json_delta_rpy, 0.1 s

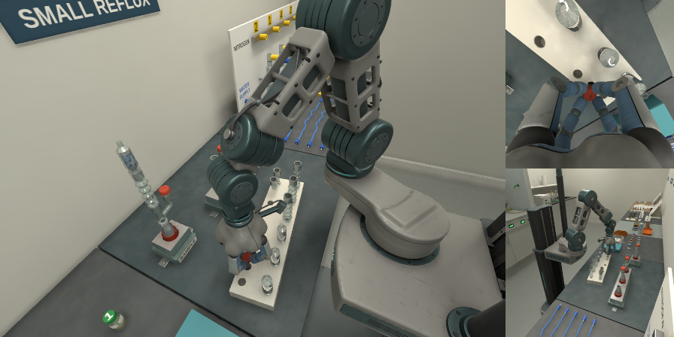R 366 167 79, 0 0 -100, -10 100 0, 20, tips 0 -19 157, 19 0 157, 0 20 157, -20 0 157. Base. Camera 193 390 604, 38 -65 -66, -89 -45 -7

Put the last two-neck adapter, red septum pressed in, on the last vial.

{"arm": {"position": {"x": 2.6, "y": -18.4, "z": 13.6}, "rotation": {"roll": -0.3, "pitch": -0.1, "yaw": 3.7}, "grip": 0.03}}
